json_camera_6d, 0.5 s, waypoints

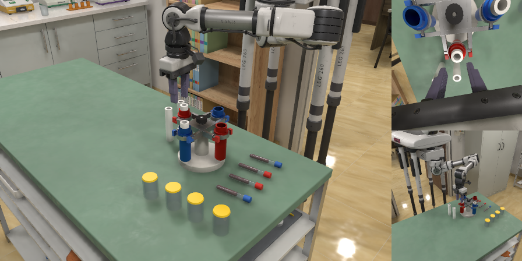R -47 -101 1046, 0 87 50, -58 41 -71, 38. Base. Camera 608, 0 -87 -50
{"arm": {"position": [-0.047, -0.101, 1.046], "rotation": [0.814, 0.286, -0.505, -0.581, 0.406, -0.705], "gripper": 0.038}, "base": [0.000, 0.000, 0.000]}

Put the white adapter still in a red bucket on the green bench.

{"arm": {"position": [-0.033, -0.094, 1.029], "rotation": [0.814, 0.286, -0.505, -0.581, 0.406, -0.705], "gripper": 0.038}, "base": [0.000, 0.000, 0.000]}
